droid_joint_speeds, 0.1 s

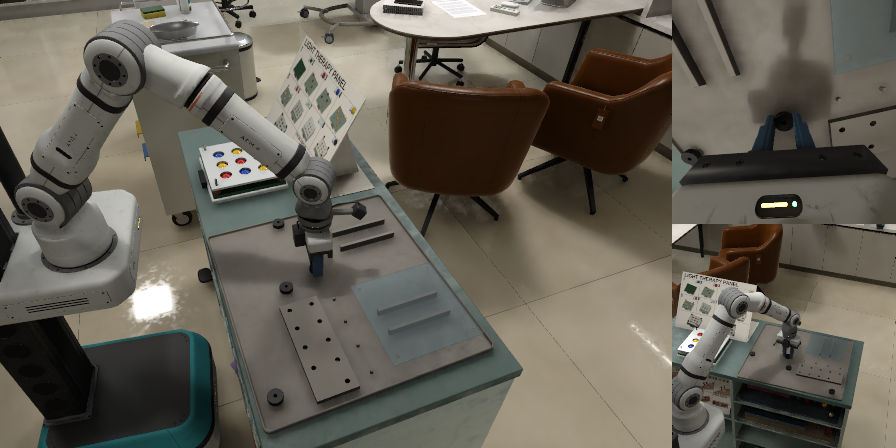R joints 23 34 96 0 51 -22, 579 -217 30, 0 0 -100, 0 -100 0, 25. Torso joints 455. Base. Camera 452 -918 781, 18 73 -66, 97 -22 1

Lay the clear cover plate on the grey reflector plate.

[0.00, 0.03, -0.01, -0.01, -0.01, 0.00, 0.58, 0.000, 0.000, 0.000, 0.00]
